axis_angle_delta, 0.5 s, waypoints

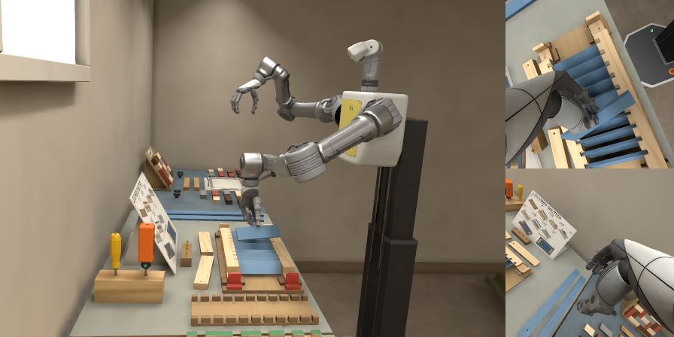R 503 -324 1366, 0 0 -100, 98 21 0, 62, tips 12 12 134, 25 90 136, 6 89 136, -11 90 131. L 492 139 972, -16 63 -76, -15 75 65, 3, tips 17 -40 134, 25 -60 136, 7 -59 135, -12 -47 60. Base. Camera 748 1664 1475, -14 -97 -18, -99 14 6

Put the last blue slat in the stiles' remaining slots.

right position: 0.0 0.0 0.0; gripper: 6.2; thumb: 0.0 0.0 0.0; index: 0.0 0.0 0.0; ring: 0.0 0.0 0.0
left position: 1.0 -3.9 -2.2; rotation: 0.41 0.19 -0.89 10.5; gripper: 0.0; thumb: 0.0 -1.2 -0.4; index: -0.1 0.6 -0.2; middle: -0.1 0.6 -0.3; ring: 0.0 0.0 0.0
base: 0.0 0.0 0.0
